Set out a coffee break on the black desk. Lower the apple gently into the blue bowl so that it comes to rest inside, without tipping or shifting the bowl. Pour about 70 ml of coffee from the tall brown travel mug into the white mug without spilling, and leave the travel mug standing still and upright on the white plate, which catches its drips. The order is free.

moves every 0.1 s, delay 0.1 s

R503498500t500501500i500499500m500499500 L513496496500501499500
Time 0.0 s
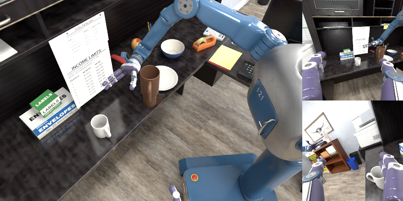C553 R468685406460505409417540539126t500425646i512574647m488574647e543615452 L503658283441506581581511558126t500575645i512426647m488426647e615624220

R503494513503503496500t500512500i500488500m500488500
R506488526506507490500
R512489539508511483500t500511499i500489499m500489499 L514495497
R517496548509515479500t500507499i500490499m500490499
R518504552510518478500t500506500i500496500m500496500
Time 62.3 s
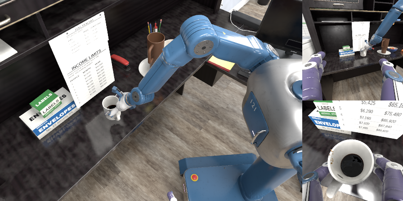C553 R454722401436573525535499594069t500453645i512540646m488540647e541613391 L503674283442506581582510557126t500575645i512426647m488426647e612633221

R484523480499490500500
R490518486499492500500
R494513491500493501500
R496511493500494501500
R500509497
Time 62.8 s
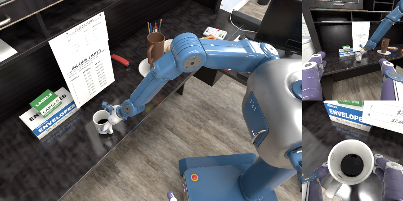C553 R445733392433573515520499598069t500453645i512540646m488540647e536625391 L503674283442506581582510557126t500575645i512426647m488426647e612633221

R505508500
R507507502
R508505503
hold
R508499503500500501500
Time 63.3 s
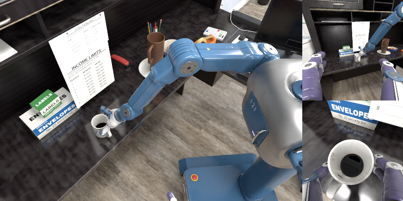C553 R443737391433573513518499598069t500453645i512540646m488540647e535628392 L503674283442506581582510557126t500575645i512426647m488426647e612633221

hold
hold
hold
R507499502
hold
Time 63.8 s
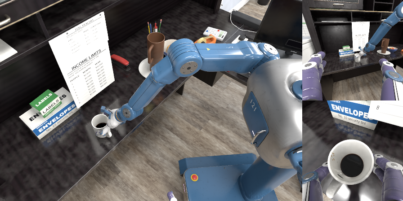C553 R444738391433573513518499598069t500453645i512540646m488540647e535629392 L503674283442506581582510557126t500575645i512426647m488426647e612633221

hold
R507500502t500513500i500490499m500489499
Rt500501500i500499500m500500501
R508500503t500498500i500502500m500502500
Rt500496500i500504500m500504500
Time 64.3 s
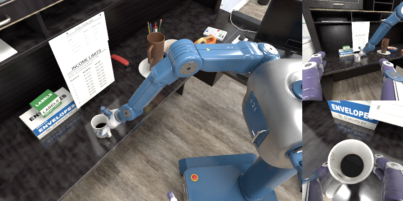C553 R443738391433573513518499598072t500452645i512541646m488541647e535629392 L503674283442506581582510557126t500575645i512426647m488426647e612633221

Rt500490500i500513500m500512500
Rt500483500i500521500m500519500
Rt500488500i500516500m500515500
Rt500496500
Ri500502500
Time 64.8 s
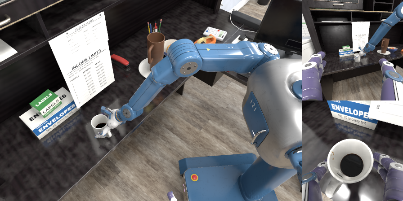C553 R444738391433573513518499598105t500436646i512560647m488559647e535629392 L503674283442506581582510557126t500575645i512426647m488426647e612633221

hold
hold
hold
R511495502
R518487500
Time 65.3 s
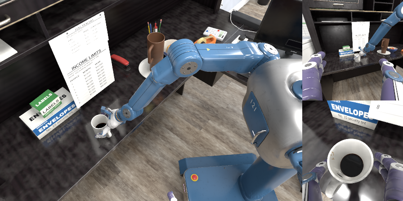C553 R444738391433573513518499598104t500439646i512561647m488560647e535628391 L503674283442506581582510557126t500575645i512426647m488426647e612633221

R525478498500500501500
R530473498
R532469501500499502500t500497500i500502500m500503500
R533465505501498503500
R532464509501497503500t500496500i500504500m500505500
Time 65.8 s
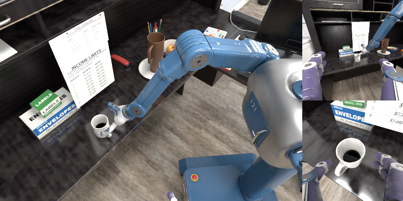C553 R455725390431571512517500599106t500438646i512561647m488561647e544611386 L503674283442506582582510557126t500575645i512426647m488426647e612633221

R530466510500497503500
R524472508500498503500t500498500i500503500
R518480506501498503500
R512487504t500499500
hold
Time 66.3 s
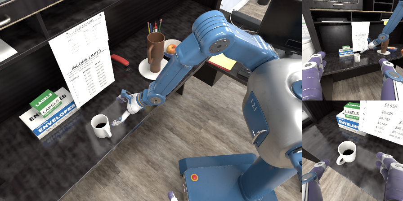C553 R466711394426567509512500599114t500434646i512565647m488565647e553599386 L503674283442506582582510557126t500575645i512426647m488426647e612633221

hold
hold
hold
hold
hold
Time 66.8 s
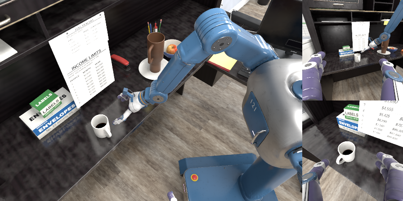C553 R467710394426567510512500599115t500433646i512566647m488565647e553599386 L503674283442506581582510557126t500575645i512426647m488426647e612633221

hold
R502499500
hold
hold
hold
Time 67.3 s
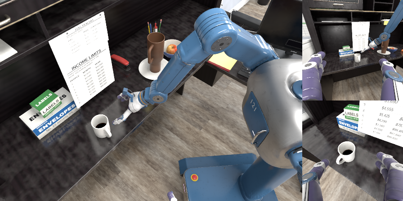C553 R467710394426567510512500599115t500433646i512566647m488565647e553599386 L503674283442506581582510557126t500575645i512426647m488426647e612633221

hold
hold
hold
hold
hold
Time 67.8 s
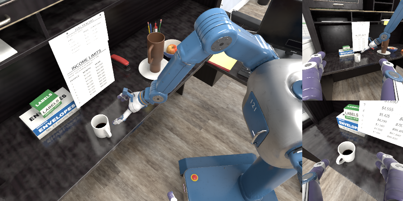C553 R467710394426567510513500599115t500433646i512566647m488565647e553599386 L503674283442506581582510557126t500575645i512426647m488426647e612633221

hold
hold
hold
hold
hold
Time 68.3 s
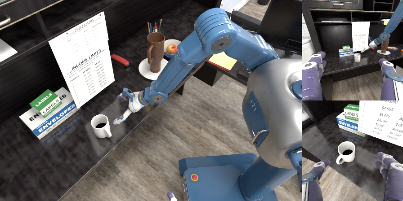C553 R467710394426567510513500599115t500433646i512566647m488565647e553599386 L503674283442506581582510557126t500575645i512426647m488426647e612633221

hold
hold
hold
hold
hold
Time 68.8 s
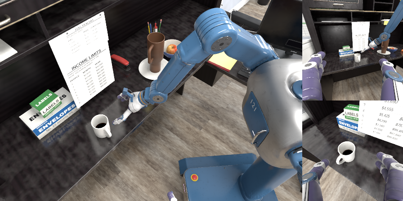C553 R467710394426567510513500599115t500433646i512566647m488565647e553599386 L503674283442506581582510557126t500575645i512426647m488426647e612633221

done
